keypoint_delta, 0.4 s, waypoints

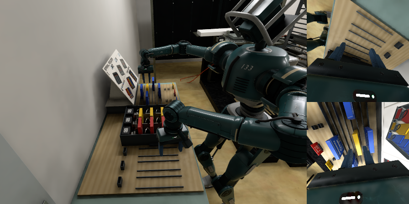R -76 532 1104, 1 100 0, -100 1 0, 30. L 46 529 440, -4 100 5, -96 -3 -26, 72. Base. Camera 678, -3 55 84, 100 5 0

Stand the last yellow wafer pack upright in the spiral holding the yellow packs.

R503555498498500502498499502 L500500500504500501496500499 B500500500
